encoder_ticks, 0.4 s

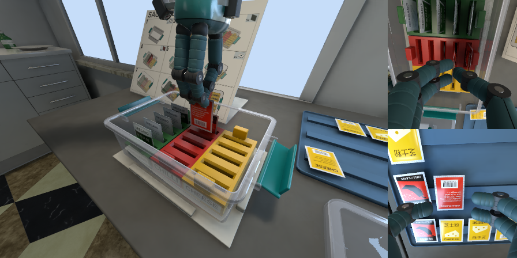R joints 101 77 -114 100 -76 58 144, 452 -351 46, 1 1 -100, 32 95 1, 47, tips 0 -33 130, 12 31 130, -12 31 131. L joints 99 46 -83 103 -80 83 56, 410 69 119, -6 2 -100, 94 -34 -6, 0, tips 0 8 145, 12 -7 146, -12 -6 146. Torso joints 486. Base. Head 15 35. Camera 193 23 209, 79 21 -58, 26 -97 0
3197,2919,752,3181,1181,2709,3686,47,0,-33,130,12,31,130,-12,31,131,3170,2569,1104,3217,1141,2987,2687,0,0,8,145,12,-7,146,-12,-6,146,486,0,0,2048,2220,2451

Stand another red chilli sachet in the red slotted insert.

3201,2913,740,3170,1185,2709,3701,47,0,-33,130,12,31,130,-12,31,130,3169,2569,1103,3218,1139,2985,2687,0,0,1,142,12,-1,144,-12,0,143,486,0,0,2048,2221,2449
